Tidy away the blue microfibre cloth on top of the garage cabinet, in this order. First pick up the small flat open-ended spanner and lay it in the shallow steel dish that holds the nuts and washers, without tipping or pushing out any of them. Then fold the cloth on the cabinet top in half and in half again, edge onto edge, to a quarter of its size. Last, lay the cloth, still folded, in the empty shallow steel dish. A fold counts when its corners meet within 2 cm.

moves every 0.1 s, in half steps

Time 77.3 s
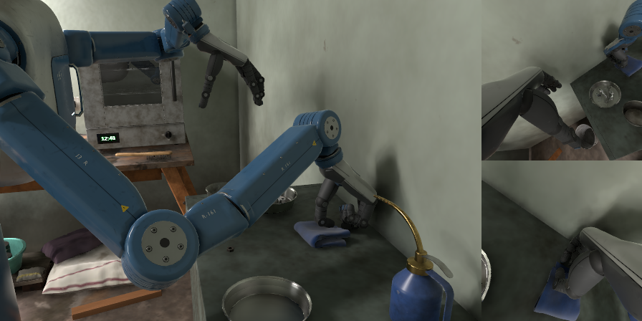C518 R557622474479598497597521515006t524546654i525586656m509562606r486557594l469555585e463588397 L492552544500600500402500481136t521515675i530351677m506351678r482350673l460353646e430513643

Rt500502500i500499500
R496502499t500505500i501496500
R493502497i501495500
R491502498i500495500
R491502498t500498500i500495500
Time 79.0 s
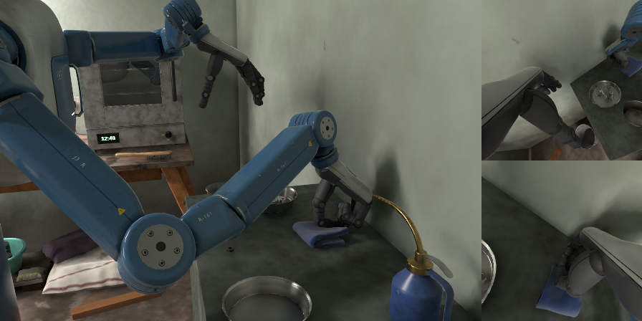C518 R555622474479598497597521515000t525554654i528570655m509562598r486557588l470557579e462589395 L492552544500600500402500481136t521515675i530351677m506351678r482350673l460353646e430513643

R494484499499500496500t502519491m500500496r500501496l500501497
R491468498500500492500t503520490i504482488m500500496r500501496l500501497e504492489
R483456497500500492500m500500496r499501496l500501497
R477450496502500491500m500500496r499501496l500501497
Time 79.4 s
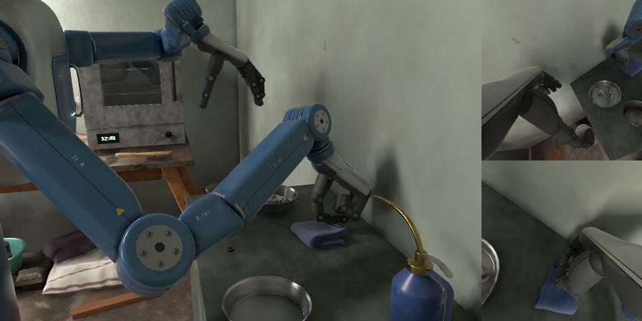C518 R554618473483598497597517515000t524554654i527571656m509562594r486558584l470558576e461588393 L492552544500600500402500481136t521515675i530351677m506351678r482350673l460353646e430513643

R471454496502500491500t503520489m500501497l500501497
R468458492500500492500m500502498r500502498
R466466494501500494500m500502498
R471474496501500496500r500502499
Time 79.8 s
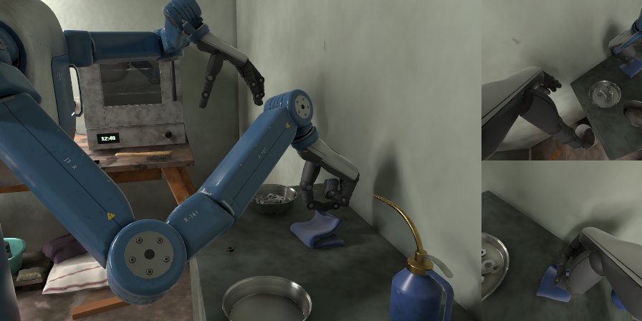C518 R548608472491600499598509515000t524554655i527571656m509564590r486560580l469559572e459589388 L492552544500600500402500481136t521515675i530351677m506351678r482350673l460353646e430513643

R481486498
hold
hold
R498498500
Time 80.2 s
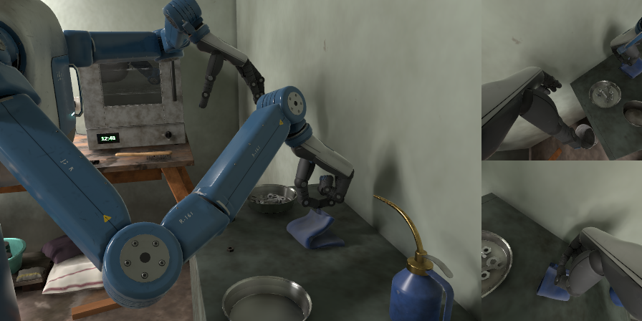C518 R546606472491600499599509515000t524554655i527571656m509564589r486561580l469559572e458589387 L492552544500600500402500481136t521515675i530351677m506351678r482350673l460353646e430513643

hold
hold
hold
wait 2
R485484497499500496500
